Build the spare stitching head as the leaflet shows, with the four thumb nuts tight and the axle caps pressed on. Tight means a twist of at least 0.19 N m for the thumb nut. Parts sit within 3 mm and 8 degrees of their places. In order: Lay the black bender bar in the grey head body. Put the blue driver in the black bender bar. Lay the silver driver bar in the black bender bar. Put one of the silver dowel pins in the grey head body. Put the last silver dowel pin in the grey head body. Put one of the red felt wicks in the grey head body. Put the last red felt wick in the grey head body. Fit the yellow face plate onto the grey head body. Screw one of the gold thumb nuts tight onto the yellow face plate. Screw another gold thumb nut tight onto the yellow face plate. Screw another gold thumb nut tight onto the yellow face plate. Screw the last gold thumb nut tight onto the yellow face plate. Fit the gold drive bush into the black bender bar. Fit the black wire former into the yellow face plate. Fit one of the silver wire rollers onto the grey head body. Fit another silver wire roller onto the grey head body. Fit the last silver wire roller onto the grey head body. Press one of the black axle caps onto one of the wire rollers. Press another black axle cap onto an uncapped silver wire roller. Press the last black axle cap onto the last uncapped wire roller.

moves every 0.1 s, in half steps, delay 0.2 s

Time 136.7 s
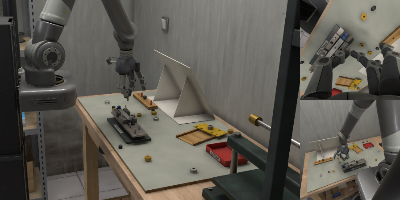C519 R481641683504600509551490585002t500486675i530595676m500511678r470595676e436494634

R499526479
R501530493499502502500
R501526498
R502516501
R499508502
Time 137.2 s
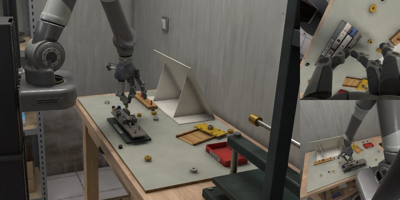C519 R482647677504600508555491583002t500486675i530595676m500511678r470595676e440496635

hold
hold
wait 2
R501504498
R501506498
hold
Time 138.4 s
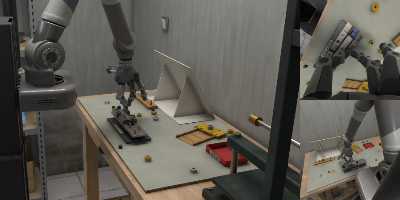C519 R481650677504600508555491583002t500486675i530595676m500511678r470595676e442497637

R500504500
R500504500
R500506500
R500506500
R500504500
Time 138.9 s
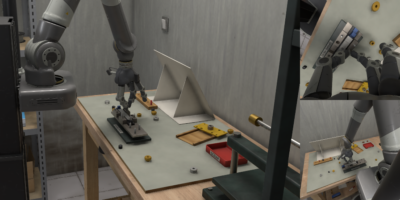C519 R481652677504600508555491583002t500486675i530595676m500511678r470595676e443498638

R498504499
R498504499
R500504500
R500504500
R500504500
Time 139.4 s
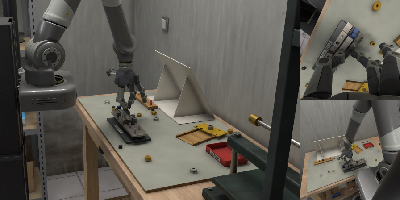C519 R481653677504600508555491583002t500486675i530595676m500511678r470595676e444498639

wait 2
Rt500510496m500484493
Rt500504498m500493497
Rt500499500m500501500
Rt500498500m500502500
Rt500497500m500502500
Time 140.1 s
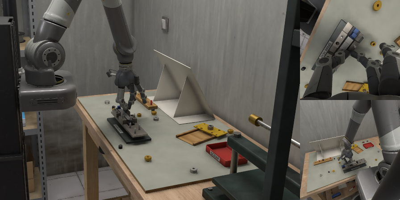C519 R481654677504600508555491583003t500485676i530595676m500512678r470595676e444499639

Rt500496500m500503500
Rt500494500i500511494m500507500r500511494
Rt500496500i500517491m500506500r500519489
Rt500497500i500520488r500520488
Ri500516489r500518488
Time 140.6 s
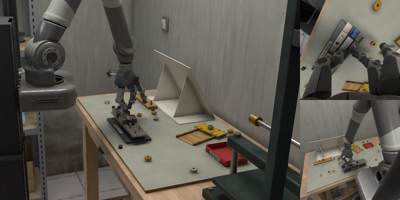C519 R481654677504600508555491583012t500481676i530597675m500516678r470597675e444499639

Ri500512490r500511492
Ri500509493r500507494
hold
hold
R501494498
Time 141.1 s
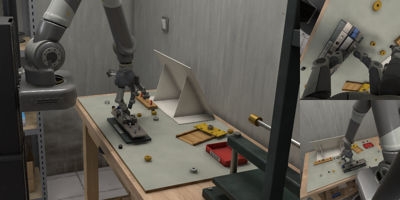C519 R481654677504600508555491583019t500478676i530623658m500520678r470623659e444499639

R501486498r500501499
R500472500
R499464502500498500500
R507464513500492500500i500500499
R513472528500486500500
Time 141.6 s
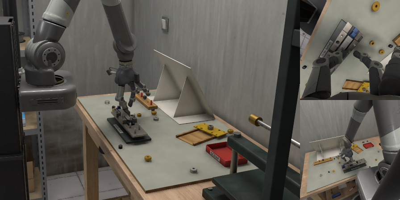C519 R481649677504600508554491583019t500478676i530624657m500520678r470624657e440496635

R518488542500480500500i500501499
R520502549500476500500
R522508550500474500500e525520530
R522508550500474500500
R522508550500474500500
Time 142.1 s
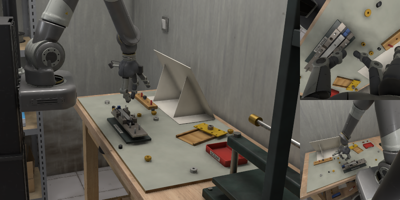C519 R486645687503600509539491592019t500478676i530625656m500520678r470624657e443498639

R524506550500474500500
R524506550500474500500
R523506549501474498500
R522506550501474498500
R522506550500474500500
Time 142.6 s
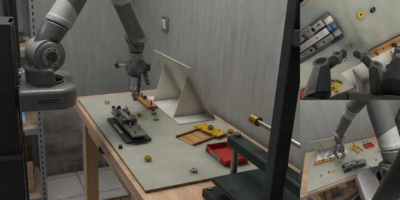C519 R491647701500600508516492598019t500478676i530625657m500520678r470625657e450503644

R523506551500476500500
R523506551501476498500
R522508550503474500500
R522508550502474501500
R523506551500474500500
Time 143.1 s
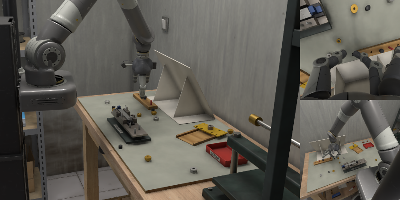C519 R498649717498600508489492599019t500478676i530625657m500520678r470625657e459513652

R522508550501476498500
R523512546501478498500
R526518538500482500500
R526526525500490500500
R523530516501496498500
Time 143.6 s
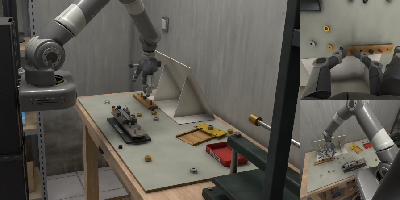C519 R504652731496600507466492594019t500478676i530625657m500520678r470625657e466524659

R517522508
R510512503
R504506498
R501502498
hold
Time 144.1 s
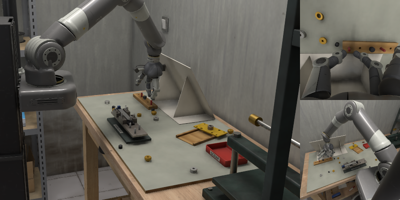C519 R508658735496600507463492592019t500478676i530625657m500520678r470625657e469529661

hold
R500500500
R502504501
R502508501
R500510503
R499510502
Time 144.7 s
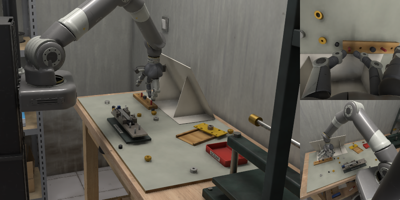C519 R508658735496600507463492592019t500478676i530625657m500520678r470625657e469529661

R500510500
R500510500
R500512500
R500512500
R499510502
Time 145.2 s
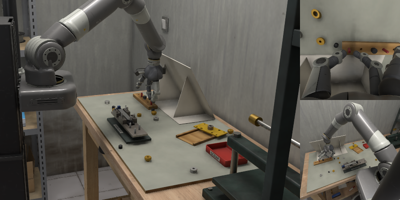C519 R509662735496600507463492592019t500478676i530625657m500520678r470625657e470532662

R499508502
R500508500
R500506497
R500504497
hold
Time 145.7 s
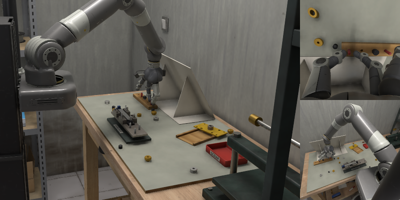C519 R508664735496600507463492592019t500478676i530625657m500520678r470625657e471533663

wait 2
Rt500505500m500494500
hold
Rt500505500m500494500
Rt500505500m500494499
Rt500505500m500494499
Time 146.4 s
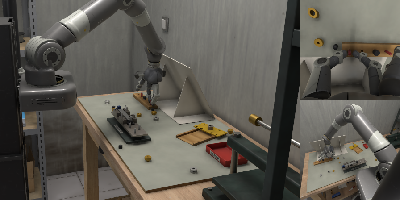C519 R508664735496600507463492592010t500481676i530625657m500515679r470625657e471533663

Rt500502499m500496498
Rt500505497i500495504m500490495r500496504
Rt500509495i500493506m500484492r500493506
Rt500511495i500493506m500483492r500493506
Ri500492506m500484493r500492506
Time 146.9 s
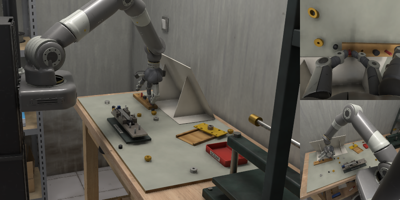C519 R508664735496600507463492592005t500484676i530622659m500512678r470623658e471533663

Ri500492506r500492506
Ri500492505r500492506
Ri500492505r500492505
R500496500i500492505r500492505
R500492500i500492505r500492505
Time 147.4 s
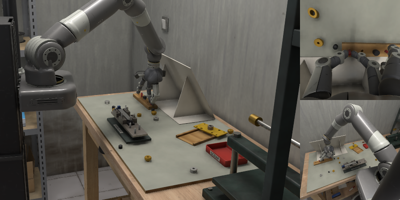C519 R508664735496600507463492592004t500484675i530610668m500512677r470611668e471533663

R500484500i500492505r500492504
R500474500i500492504
R494464498
R485456493r500495502
R471454488i500497501
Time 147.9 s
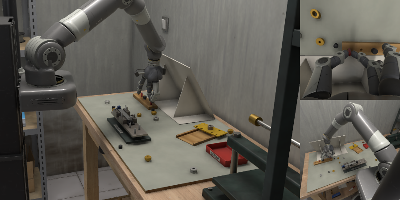C519 R508660735496600508463492592004t500484675i530598675m500512677r470599674e469529661

R455454483
R451460472499504502500
R459468458499512502500
R475480447500518500500
R485488442500522500500
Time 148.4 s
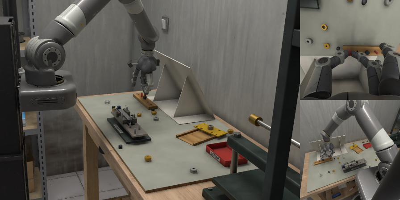C519 R499649731496600508464491593004t500484675i530594676m500512677r470595676e463519656

R487494442499524502500
R489496443499524502500
R492494443499524502500
R492492443499524502500
R490494441499524502500
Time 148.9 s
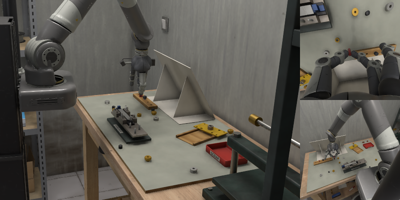C519 R494645713498600509487491599004t500484675i530594676m500512677r470595676e455507646

R490496441500524500500
R490494441500524500500
R490492441499524502500
R492494443499524502500
R490494441500524500500
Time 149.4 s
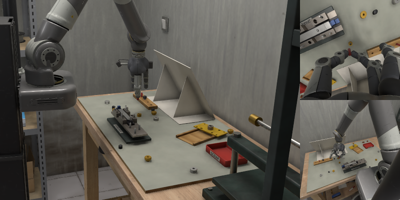C519 R492644698500600509508491599004t500484675i530594676m500512677r470595676e450502640

R490494441500524500500
R490494441499524502500
R492496443499524502500
R492496443500526500500
R490494444498524499500
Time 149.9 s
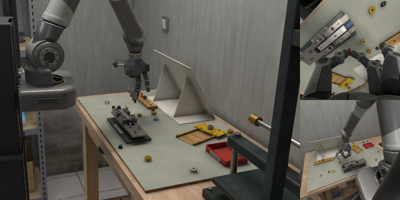C519 R490642681502600509531491595004t500484675i530594676m500512677r470595676e443496632

R489494446497522500500
R493504457500518500500
R496518469500514500500
R498528480499508502500
R499532494
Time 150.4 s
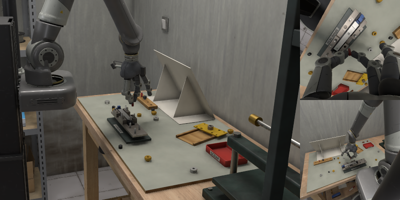C519 R488642665504600509552490585004t500484675i530594676m500512677r470595676e438493627

R498526499
R498518499
R498508499
hold
hold
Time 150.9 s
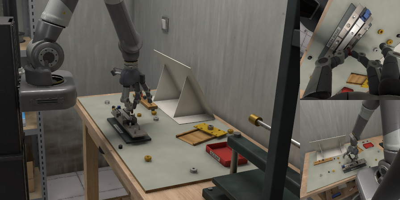C519 R487649663504600508554491584004t500484675i530594676m500512677r470595676e443495629

R500500500
R500502500
R500504500
R500504500
R501504498
R501504498
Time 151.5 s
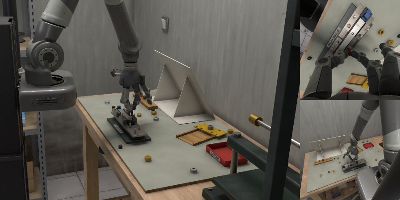C519 R487650663504600508554491584004t500484675i530594676m500512677r470595676e444496629

R501504498501502498500
hold
R498500499500500500500
Rm500485494
hold
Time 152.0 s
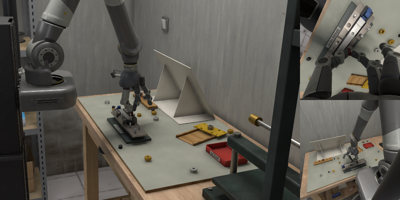C519 R487650663504600508555491583004t500484675i530594676m500512677r470595676e444496630

hold
hold
R501502498
R501506498
R500506500
R500504500
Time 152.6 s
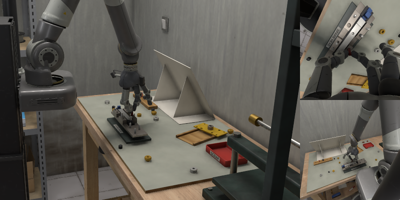C519 R488651663504600508555491583004t500484675i530594676m500512677r470595676e445496630

R500504500
R500506500
R500506500
R500504500
R500504500
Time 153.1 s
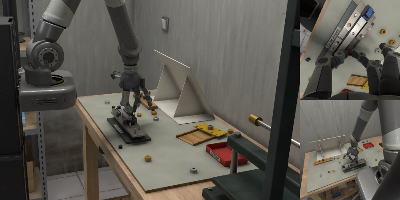C519 R488652663504600508555491583004t500484675i530594676m500512677r470595676e446497631

R500504500
R500504500
hold
R500502500
hold
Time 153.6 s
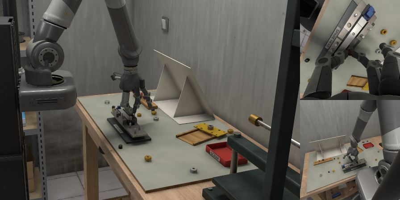C519 R488653663504600508555491583004t500484675i530594676m500512677r470595676e447498631

hold
Rt500508497m500489496
Rt500503499m500496499
Rt500499500m500501500
Rt500498500m500502500
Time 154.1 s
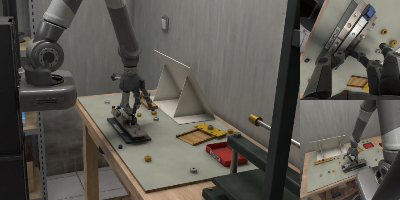C519 R488654663504600508555491583005t500484675i530594676m500512678r470595676e447498631

Rt500496500m500503499
Rt500496500m500503500
Ri500502499m500504500r500502499
Ri500515492m500504500r500515492
Rt500499500i500520489r500517491
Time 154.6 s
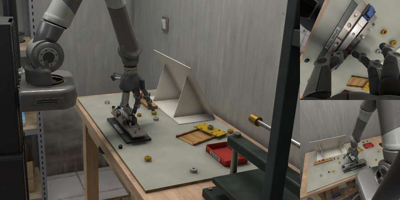C519 R488654663504600508555491583013t500480675i530594676m500516678r470595676e447498631

Rt500499500i500520488r500516490
Ri500516489r500515489
Ri500510492r500513490
Ri500506495
Ri500503497r500505496
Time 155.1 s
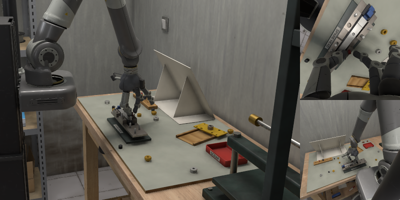C519 R488654663504600508555491583017t500479675i530618663m500520678r470615665e447498631

hold
R500498500
R501492498i500504496
R501484498i500505496
R500470500
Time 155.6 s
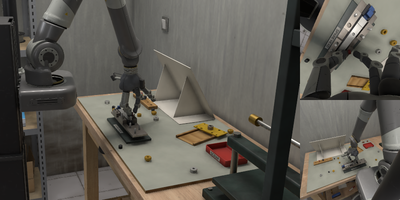C519 R488654663504600508555491583018t500479675i530621660m500520678r470624657e447498631

R498460506i500503497
R501464528500496500500
R502476555500490500500
R504492572499488502500
R504504579499488502500
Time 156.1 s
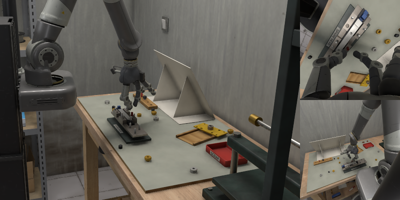C519 R488645665504600509553490584018t500478675i530625657m500520678r470625657e440494628

R503506584500488500500
R504506585500488500500
R504506585500488500500
R506506583501488498500
R504506582503488500500
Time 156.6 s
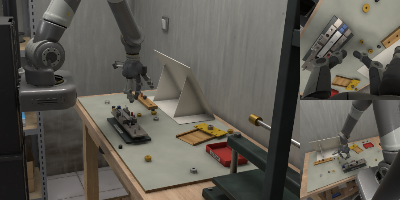C519 R489646690502600508542492590018t500478675i530625656m500520678r470625657e445500641

R504504582503486500500
R504504582500486500500
R504506582500488500500
R504506582501488498500
R505504581501488498500e505532545
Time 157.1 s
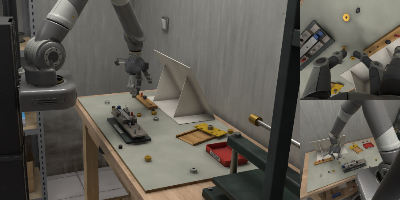C519 R490647711501600508532492595018t500479675i530625656m500520678r470625657e449506651

R506504583503488500500e507536546
R506506583503486500500
R504506582500486500500
R504506582500488500500
R503506584501488498500
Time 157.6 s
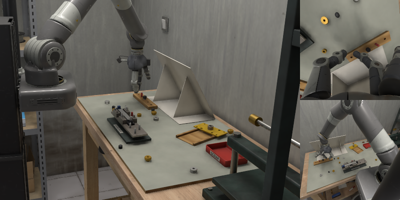C519 R491649737500600508519492598018t500479675i530625656m500520678r470625657e453519666

R505508581501488498500
R507510575503490500500
R512516565503490500500
R517524544
R520530523501498498500
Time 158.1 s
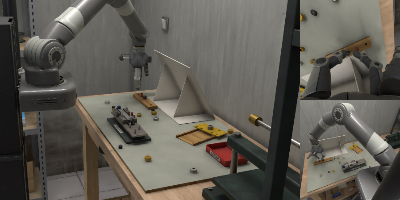C519 R493651760499600508508492599018t500479675i530625656m500520678r470625657e455534678

R518524509
R512514504
R506506502
hold
hold
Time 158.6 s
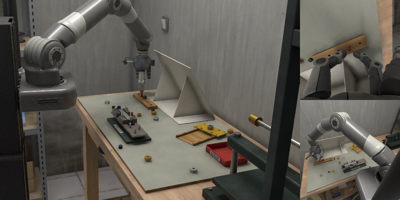C519 R497657765499600508505492600018t500479675i530625656m500520678r470625657e457541682

hold
R498502499
R498506499
R498508499
R500510500
R500510500
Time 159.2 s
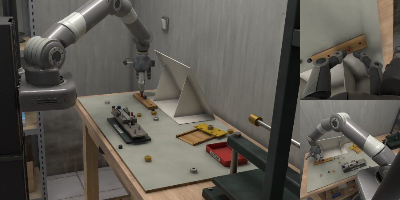C519 R496658765500600508506492599018t500479675i530625656m500520678r470625657e457541682

R500510500
R500510500
R500510500
R500510500
R500510497
